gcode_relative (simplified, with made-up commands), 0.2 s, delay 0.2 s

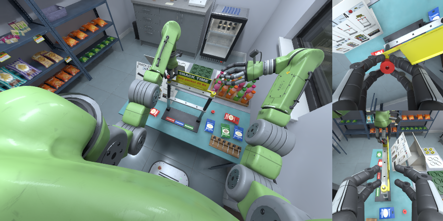R 621 -69 520, 2 82 -57, 100 -2 1, 30, tips 19 -23 146, 18 23 147, -18 23 147, -18 -23 147. L 608 228 417, 0 0 -100, -46 -89 0, 7, tips 18 10 147, 18 -13 147, -18 -14 147, -18 13 147. Base. Camera 98 27 915, 47 21 -86, 40 -92 0

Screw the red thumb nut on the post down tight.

T1 G91 G1 X0.0 Y0.0 Z0.0 A0.0 B0.0 C0.0 S30.5
T2 G91 G1 X-0.3 Y-0.2 Z0.3 A0.0 B0.1 C-5.8 S0.0
T2 M100 (thumb) 0.1 -6.7 -3.1
T2 M100 (index) 0.0 8.9 -3.4
T2 M100 (middle) 0.0 9.2 -4.5
T2 M100 (ring) 0.0 -9.6 -4.3
